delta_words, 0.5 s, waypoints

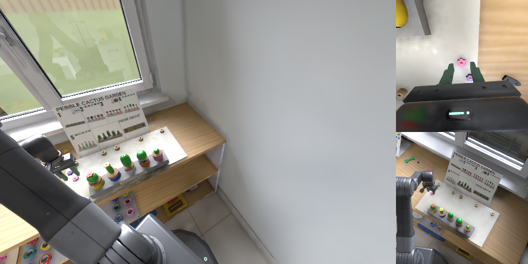R -620 655 383, 0 100 0, -84 0 -54, 39. Base. Camera 702, 0 69 73, 100 0 0

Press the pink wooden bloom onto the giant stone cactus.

R right 1 down 20 away 1 cw 1
